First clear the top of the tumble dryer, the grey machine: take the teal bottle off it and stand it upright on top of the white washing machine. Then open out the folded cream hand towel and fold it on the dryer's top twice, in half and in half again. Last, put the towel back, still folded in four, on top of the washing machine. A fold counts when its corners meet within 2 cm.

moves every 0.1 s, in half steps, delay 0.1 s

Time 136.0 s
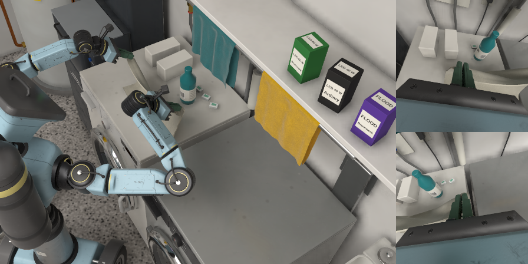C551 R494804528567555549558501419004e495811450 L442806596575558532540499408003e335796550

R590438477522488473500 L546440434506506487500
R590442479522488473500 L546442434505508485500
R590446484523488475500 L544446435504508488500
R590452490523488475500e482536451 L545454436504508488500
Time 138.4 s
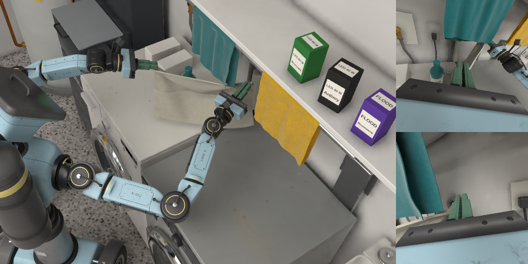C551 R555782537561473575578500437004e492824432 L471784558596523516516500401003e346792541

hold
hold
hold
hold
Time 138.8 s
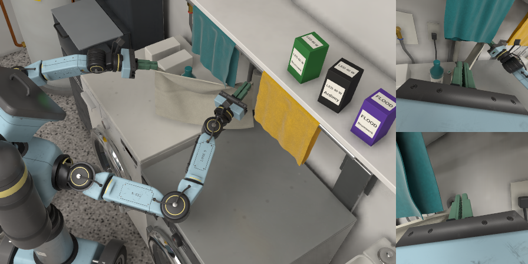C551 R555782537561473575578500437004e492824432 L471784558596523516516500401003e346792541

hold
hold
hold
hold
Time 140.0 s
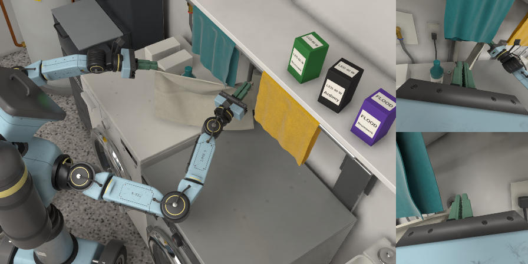C551 R555782537561473575578500437004e492824432 L471784558596523516516500401003e346792541

hold
hold
hold
hold
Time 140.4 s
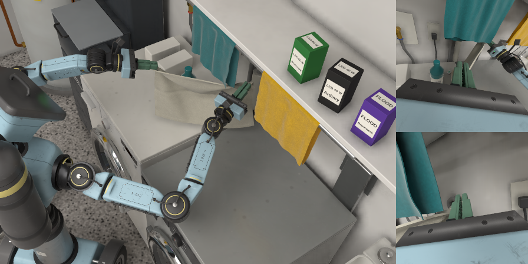C551 R555782537561473575578500437004e492824432 L471784558596523516516500401003e346792541

hold
hold
hold
hold
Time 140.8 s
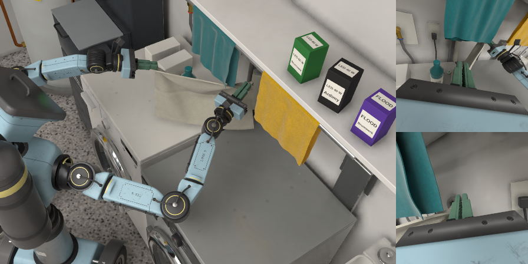C551 R555782537561473575578500437004e492824432 L471784558596523516516500401003e346792541

hold
hold
hold
hold
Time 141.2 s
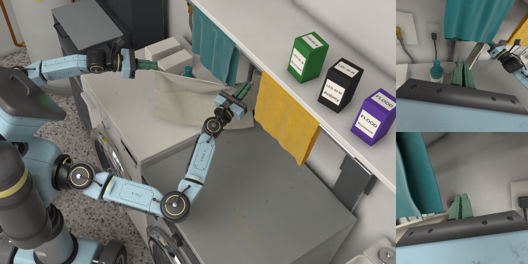C551 R555782537561473575578500437004e492824432 L471784558596523516516500401003e346792541

hold
hold
hold
hold
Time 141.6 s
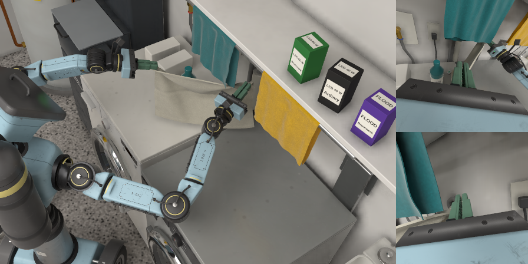C551 R555782537561473575578500437004e492824432 L471784558596523516516500401003e346792541

hold
hold
hold
hold
hold
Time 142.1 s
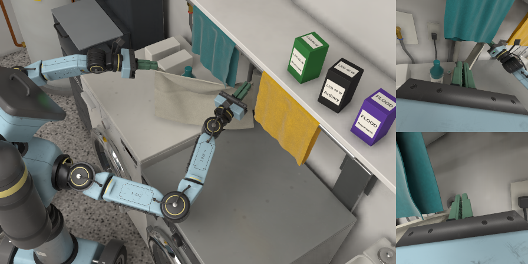C551 R555782537561473575578500437004e492824432 L471784558596523516516500401003e346792541

hold
hold
R502518495494502502500 L502518495500504500500
R507538489489504506500 L505538485501508502500
R508554476485504512500 L506554470501512504500
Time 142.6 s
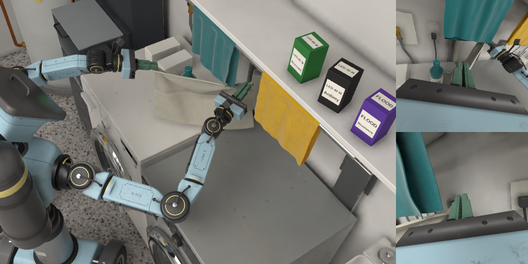C551 R555784536561474575577500436004e491824432 L471786557596523514515500401003e346793542

R506562464479502518500e485504461 L503562452500514504500
R505568449475498520500e481490449 L500568438500516504500
R502568442473494520500e477476443 L498568432500516504500
R497568435471490519500e469464435 L494566427500514504500
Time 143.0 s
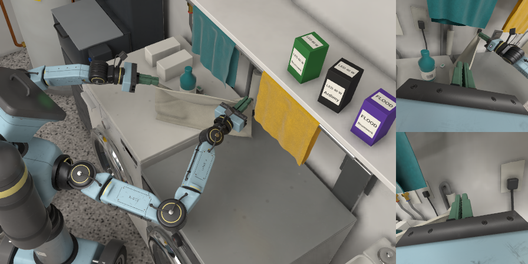C551 R556797529564493576577500436004e488824423 L472799548597526505505500400003e345799545

R490566433472488517500e466450436 L489566425500514504500e495506508
R490564433474486516500e467454444 L487568426501514502500e492530512
R491564435474486516500e469476456 L489566429501514502500
R488566434473484514500e473506463 L489566429499514503500
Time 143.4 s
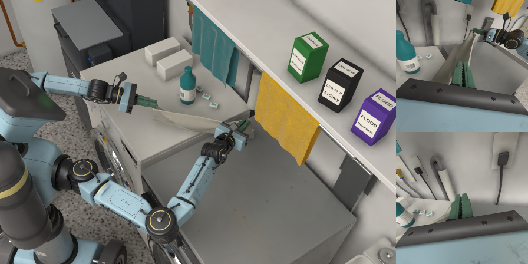C551 R555812515557518580582498442004e481815410 L470814532596528495495501400003e343804547

R485570431471484515500 L488568428501514502500
R485568431474482516500 L486568426501514502500
R488570432472482517500 L486568428499514503500
R487568430471484515500 L488568428501512502500e508556493
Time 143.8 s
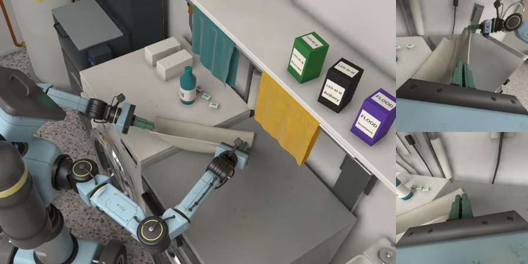C551 R552825502546537581587497451004e476817403 L467826519595529487486500401003e344816548

R486568428471484515500 L487568426501512502500e507552491
R487566430473484514500 L486564428501514502500
R488564434473482512500 L488560434501514502500
R489558442476482509500 L490550444501512502500
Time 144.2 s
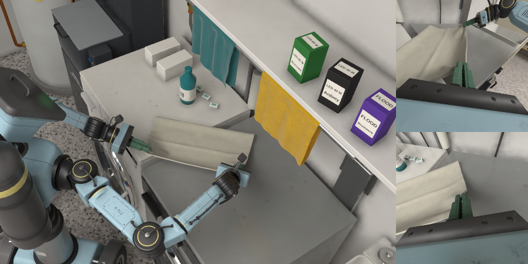C551 R549841485529559575594499465004e473820400 L464843501592530477476500403003e345828546

R489550453479484508500 L488540451500512500500
R494538466483486506500 L491530465500510500500
R496526478486490503500 L495520476
R496514489492494501500 L498510488
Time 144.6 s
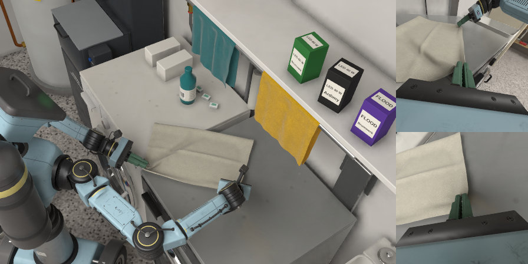C551 R547852474516572568597500477004e473819400 L461852491590531469468500405003e346835544

R498504494 L498502494498502501500
hold
hold
hold
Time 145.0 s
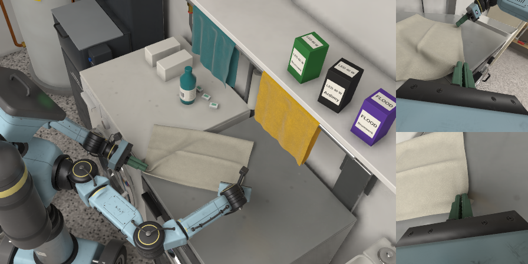C551 R546854472514574565598500479004e473819400 L461853489590531468467500406003e347836543

R492494490500504500500 L495496498502502499500
R486486480501508502500 L489492493502506499500
R477484468501508502500 L482490487500508500500
R475486460500508500500 L480492486500508500500e493476511
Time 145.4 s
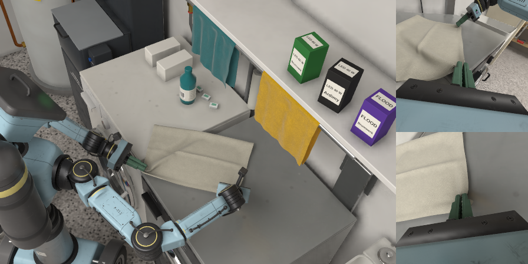C551 R545853471515574565597500477004e471818398 L461852489589531467466500406003e346835544

R473490457500508500500 L479494484500508500500e495482508
R473496457500508500500 L482498485500508500500e494490507
R479504467500506500500 L486504490500506500500e494492507
R486512480 L492508496500506500500e497496503
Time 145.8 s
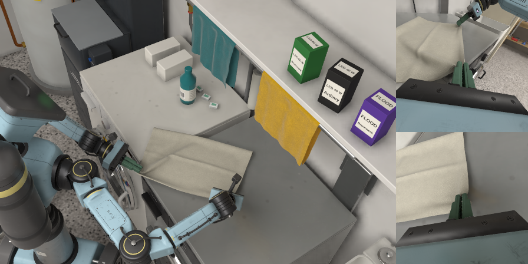C551 R540850463519574564596500471004e463818391 L456851486587531462460500408003e345832546

R494516496 L499510503e495496504
R500518504 L501510508e500500500
R502512506 L500508506e500502500
R501504502500502500500 Le502498499
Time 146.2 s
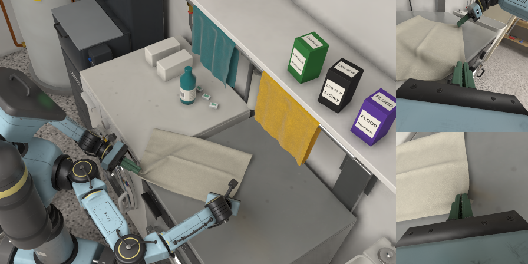C551 R537853459521574564595500469004e460819389 L455853486586531459457500410003e344831547

R500500500 L500500500
hold
hold
R500498500500500500522 L500498500500500500523
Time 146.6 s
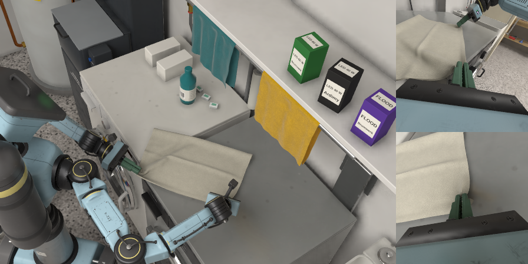C551 R537854460521574564595500468004e460819389 L455853486586531460457500410003e344831547

R500496500 L500496500
R500496500 L500496500
R501494502500500500503 L500494500
R503490503498504501500 L499492503500498500500
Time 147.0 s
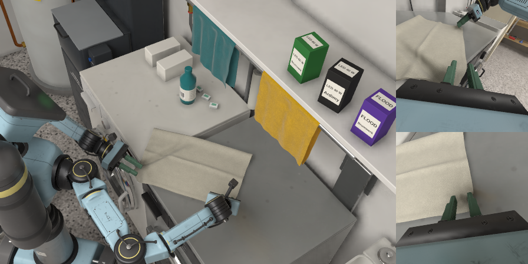C551 R537853460521574564595500468026e460819389 L455853486586531460457500410026e344831547

R505486507497510503500 L498488507501496502500
R504480511493518505500 L496484512501496502500
R507474514491524505503 L495478517501494502504
R508470516489530506500 L497476520501494504500
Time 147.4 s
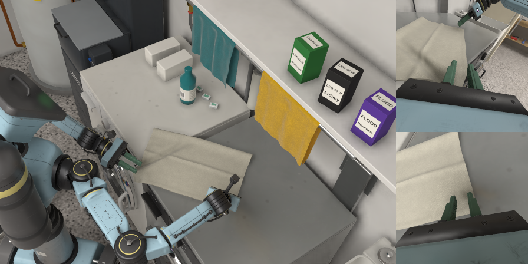C551 R538850461524576560592501461026e461815390 L455850487587532461459500409026e343829547

R510472520489532506500 L498478522501494504500e495466508
R509478524492532507500 L501482525501492504500
R509486529494532507500 L504488528501492504500
R510494533495534508500 L510494533501492504500
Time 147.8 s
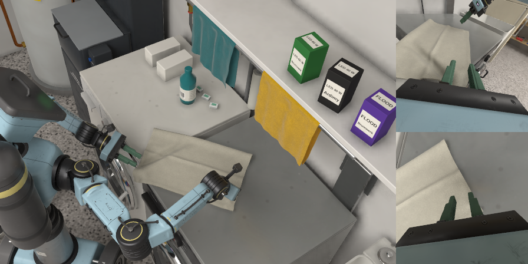C551 R541844466534582546579502438029e463803393 L454845493588535467465500406030e342824549

R510500533496534508500 L511500534501494504500
R511502534498534507500 L513502534501494502500
R508502533498534507500 L513502536501494502500
R506502534496532508500 L513502534500494504500
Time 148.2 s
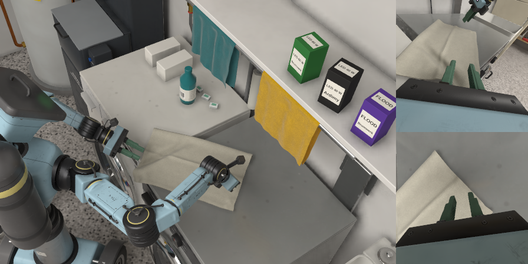C551 R543844473539585534560504420029e468795400 L457845500589537472470500405030e341821550

R508502533497532510500 L513502534501492504500
R509502531499534509500 L512502532501492504500
R507504531496534508500 L510504533501494502500e500484500
R505504532496534508500 L511502534501494502500
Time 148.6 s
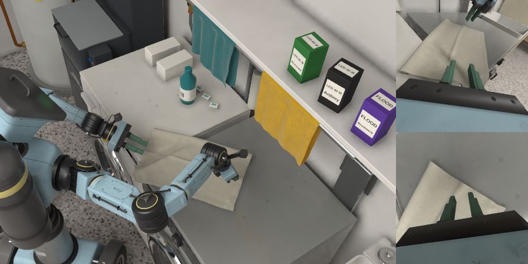C551 R544844480541589522538506408029e474791409 L459845508589539477475500403030e342818549

R508502533498534507500 L513502534501494504500
R508502533498534507500 L512504532501494504500
R508502533496532508500 L512502532501494502500
R506502534496532508500 L511502534501494502500
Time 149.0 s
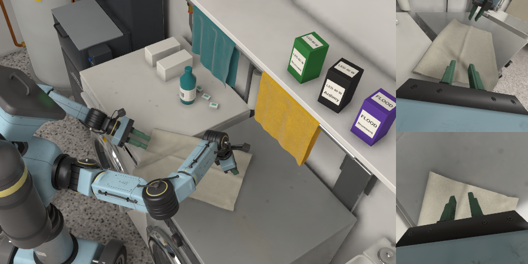C551 R546845487540591511516505402029e481789419 L462846514589541480478500402030e342813549

R506502534496534508500 L513502534501494504500
R506502534498534507500 L513502534500492504500
R506502534498532507500 L513502534500492504500
R504502533498530507500 L510502533501494502500
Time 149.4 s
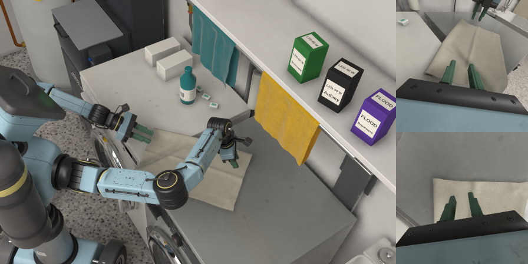C551 R547845495535594499488503401029e488794431 L464846522589544486484500401030e344810548

R505502530498526505500 L509502529501496502500
R504502522498518505500 L508502521501496502500
R503502514499512503500e508530527 L505500513
R500500506500508500500 L503500508
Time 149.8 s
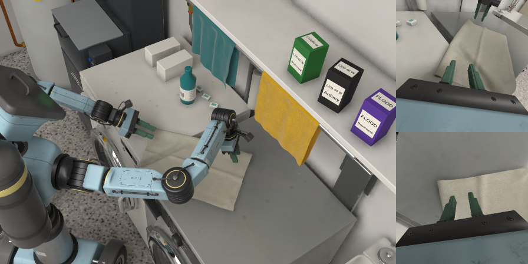C551 R548846500529595492471501404029e493805441 L466847528589545489487500401030e345808547

hold
R502498499500500500500
hold
L500502500
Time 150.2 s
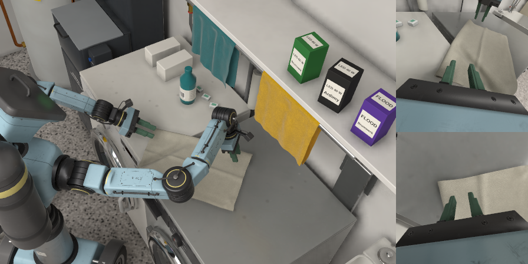C551 R548846501529595491468500405029e493806443 L467847528589545489487500401030e345809546

R499500503
hold
R503506503 L501506502501498502500e503492497
R510516505e500494506 L504514505501498504500e506490493
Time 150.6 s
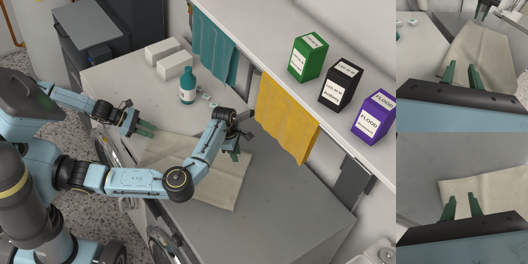C551 R548846501529595491469500405029e494807443 L467847528588545489487500401030e345809546

R514528510e502494510 L507526506500500506500e511500490
R517536511 L507536508501500508500e516518492
R514538508 L507538506500500506500e509522495
R506532504 L503530503
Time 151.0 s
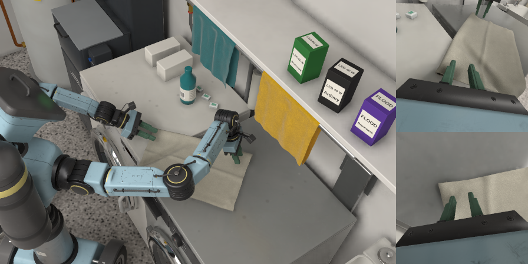C551 R551852503529595490469500405029e494806446 L468853530586550489488500401030e347809545

R501520504 L500520500
hold
R500502500 L500502500
hold
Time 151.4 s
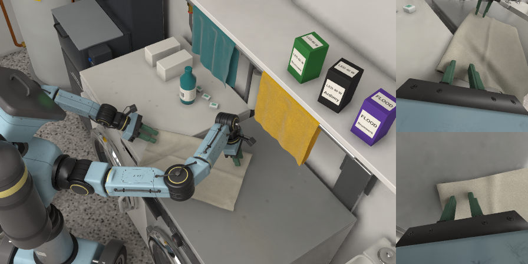C551 R552856503529595491469500405029e494808446 L468857530586550489488500401030e348812544

hold
hold
R500500500 L500502500
R500504500 L500504500
R500506500 L500506500
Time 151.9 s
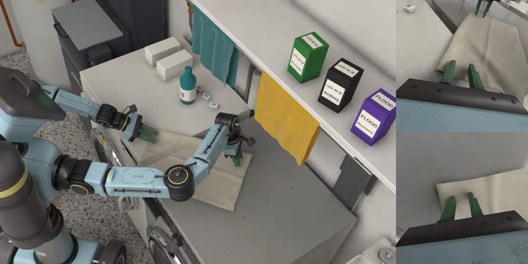C551 R552856503529595491469500405029e494809446 L468857530586550489488500401030e348812544

R500508500 L500506500
R500508500 L500504500
R500508500 L500504500
R500510500 L500506500
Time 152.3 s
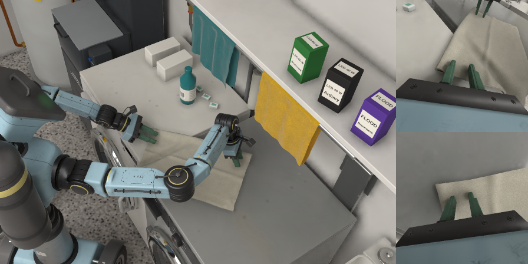C551 R552857503530595491469501405029e494809446 L468858530586550489488500401030e348813544

L500506500
hold
hold
R500510500498500501490 L500506500501500502490
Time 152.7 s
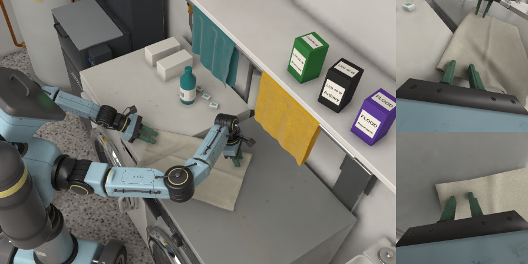C551 R552857503530595491469501405029e494810446 L468858530586549489488500401030e348813544

R500510500498500501490 L500506500501500502490
R500510500501500502490 L500504500501500502490
R500508500501500502490 L500506500501500502490
R501510497498500501492 L500506500501500502490
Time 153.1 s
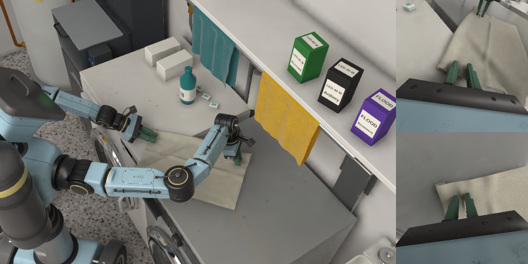C551 R552857503530595491469501405010e494810446 L468858530586549490488500401014e348813544

R502510499498500501495 L500506500501500502495
L500506500499500503495
hold
L502506499501500502500
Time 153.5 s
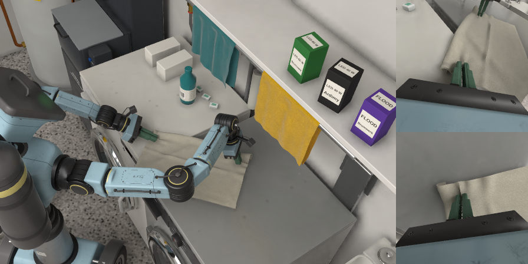C551 R552857503530595491469500405004e494810446 L468858530586550489488500401005e348813544

hold
R502508499501500502490 L500504500501500502490
L500506500
R500510500
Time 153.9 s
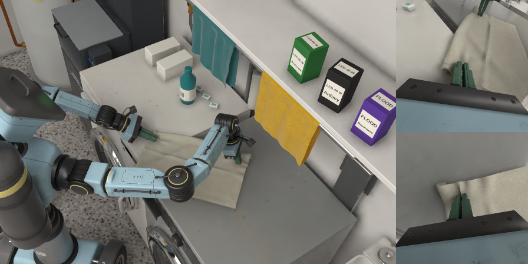C551 R552857503529595491469501405004e494810446 L468858530586550489488500401004e348813544

hold
hold
hold
R502500499504498499500 L499498498504500500500
R501492497509498497500e496486478 L499490496510502498500e499500503
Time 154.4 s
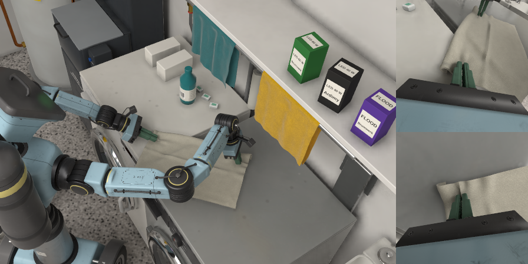C551 R551857503530595491469501405004e494810446 L468858530586549489488500401004e348813544

R500480496516500496500e487452466 L500478494518502496500e491506505
R499470492521502494500e480434456 L498468494524504491500e490502508
R499464492527500492500 L496462495528504490500e492500507
R500464496531500491500 L499462496530504489500e489496506
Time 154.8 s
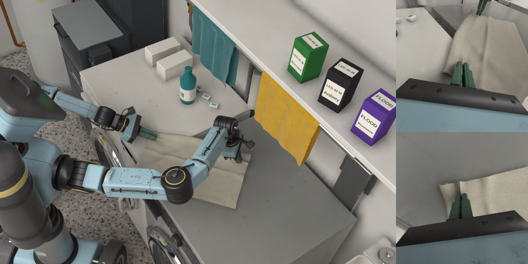C551 R552853502533594501469512406003e492802439 L467854529588547494486513402004e347813545

R504466499531500491500 L499466498532504488500
R503470503531500491500 L501470502530506489500
R503472503529500491500 L500474504526504490500
R503478503525500493500e484482468 L499478503524504491500
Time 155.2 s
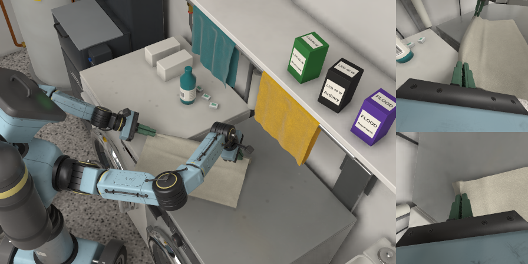C551 R552847502539590519471532410003e487795429 L467847528591541500485533407004e345813547

R501484502518500496500 L501484502519504495500
R501488502511500496500 L501490502514502497500
R501496502508500497500
hold
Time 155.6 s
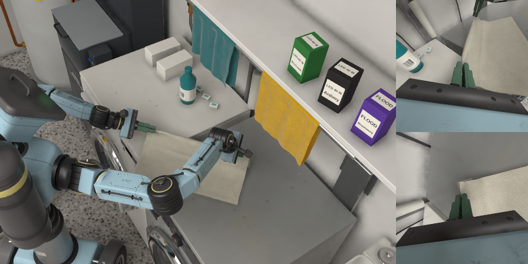C551 R552842503544583534473548417003e484792424 L467843529593536503484549414004e345813547

hold
hold
hold
hold
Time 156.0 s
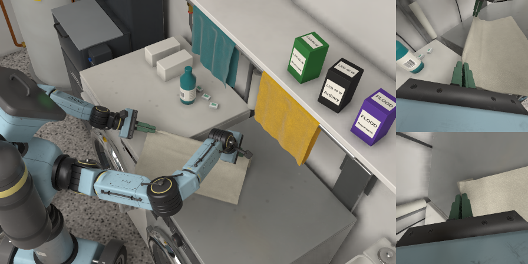C551 R552842503544583535473550417003e484792423 L467843529593536504484550415004e345813547

hold
R499482496 L499482496501502497500
R499464492 L497466491501504497500
R496452484 L494454485501504497500
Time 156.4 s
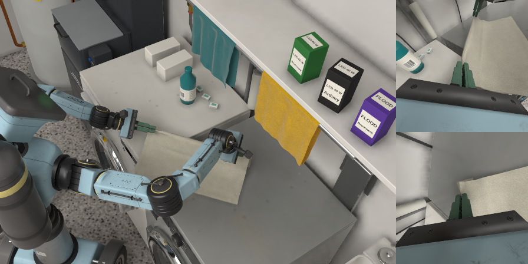C551 R552841502544583535473549417003e484792423 L467841529593535503484550415004e344812547

R494456479502500499500 L492458477500506496500
R491486469504500499500 L488490468503508497500e493498505
R486522462504500499500 L486522462504508499500e494524507
R485540461504500499500 L486538462504506499500e500536504
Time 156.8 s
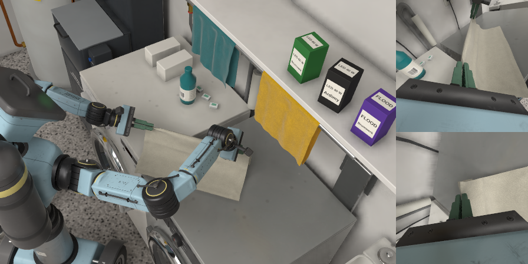C551 R551833498544582536473550418003e480789419 L466834524594533499481551416004e343808548

R486540462504500499500 L485540465504506499500e496542506
R488534474 L488536474e499536503
R493528486 L494530485502504499500
R496520495 L498520494
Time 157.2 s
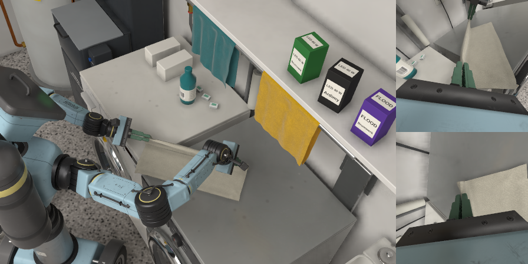C551 R548841490545581538474553419003e476789412 L463842517595532496479553418004e343817549

hold
hold
L500500500
hold
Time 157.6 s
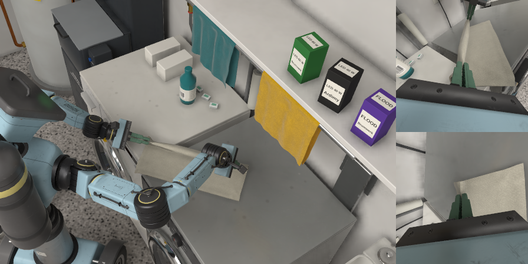C551 R547844489545581538474553419003e476789411 L462845516594532495478553418004e342819549

R500500500
hold
R497504492 L497504492498500501500
R493510481498500501500 L493512481496502501500
R490518472496500501500 L488520473495504504500
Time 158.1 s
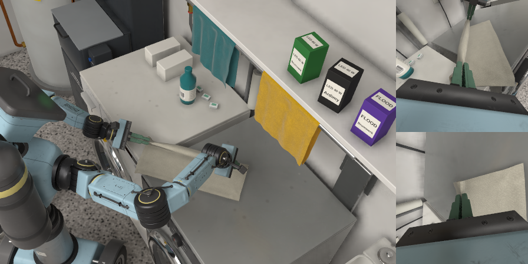C551 R547844489545581538474552419003e475789411 L462845515594533495477553418004e342819549

R490526467492502503500 L486526469491504505500
R490526472491502503500 L490526472489502506500
R492524479489500504500 L493522481489502506500
R496514489492500503500 L494516489493502505500
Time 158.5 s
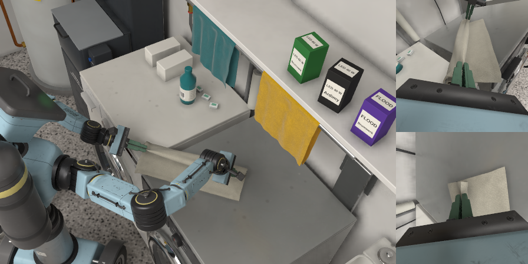C551 R545849483544583533472548417003e473788409 L460850509593535491474547416004e342823549

R499506496496500501500
hold
hold
hold
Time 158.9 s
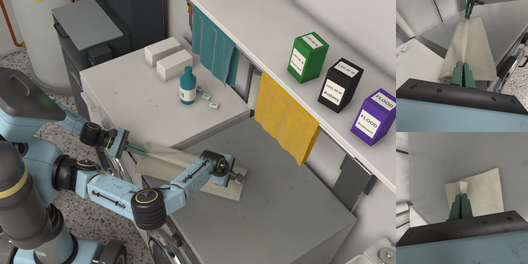C551 R544851481543585530472544415003e473788410 L459852508592537489473544414004e342824549

R504500516496500501500 L506500515496496501500
R510500533492500503500 L511500530493492505500e504484499
R513502546489500504500 L513500540489492506500e504476499
R514502548488500502500e538514550 L515498546489490506500e502474499
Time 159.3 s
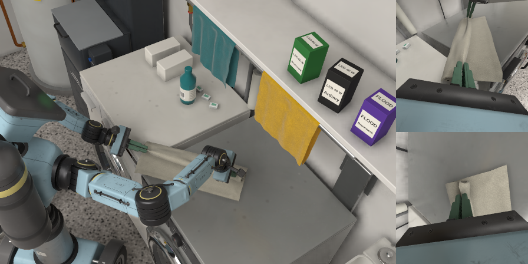C551 R546851486541587527471541413003e476788413 L460852512592538492475540412004e343823549

R514502550486500503500e537526553 L514502548488490507500
R515506552484500504500 L516506548484490508500
R514504550482500504500 L516504548481490507500
R512508551481498505500 L514508548481490505500
